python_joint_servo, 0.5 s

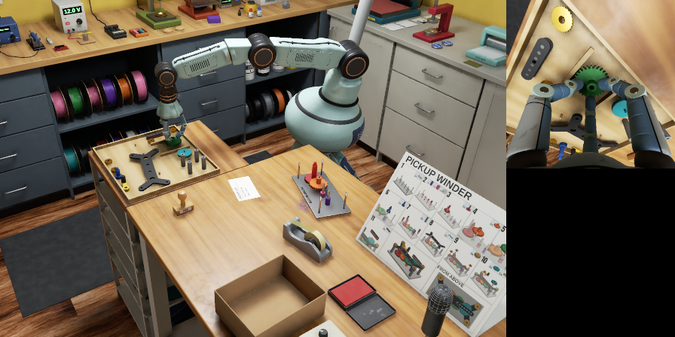R joints 135 79 32 7 75 -120, -541 -498 847, 1 1 -100, 96 -29 0, 27, tips 0 -22 146, 18 11 147, -19 10 147. Torso joints 233. Base. Camera 502 -1824 1824, -38 73 -56, 88 47 1
arm.servo_j([2.362, 1.387, 0.566, 0.121, 1.317, -2.101])
arm.gripper.move(0.027)
arm.move_thumb(0.000, -0.022, 0.146)
arm.move_index(0.018, 0.011, 0.147)
arm.move_middle(-0.019, 0.010, 0.147)
torso.move(0.233)
base.move(0.000, 0.000, 0.000)

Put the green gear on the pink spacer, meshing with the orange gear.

arm.servo_j([2.362, 1.388, 0.584, 0.122, 1.299, -2.103])
arm.move_index(0.019, 0.011, 0.147)
